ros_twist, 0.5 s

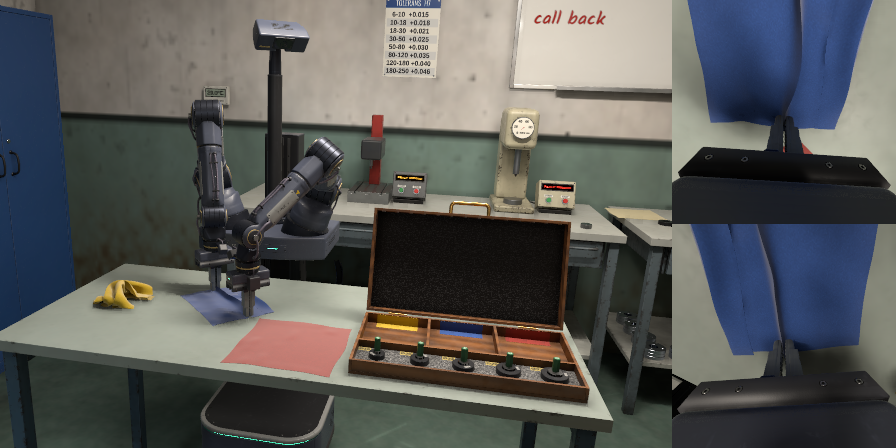R 380 -62 15, 0 0 -100, 71 -70 0, 4. L 542 106 16, 0 0 -100, -71 71 0, 2. Base. Camera 1917 612 636, -95 -18 -24, -20 98 3

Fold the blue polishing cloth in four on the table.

right_twist: {linear: {x: 0.000, y: 0.000, z: 0.063}, angular: {x: 0.00, y: 0.00, z: 0.00}}
right_gripper: {position: 0.000}
left_twist: {linear: {x: 0.002, y: -0.004, z: 0.063}, angular: {x: 0.00, y: 0.00, z: 0.00}}
left_gripper: {position: 0.000}
cmd_vel: {linear: {x: 0.000, y: 0.000}, angular: {z: 0.000}}
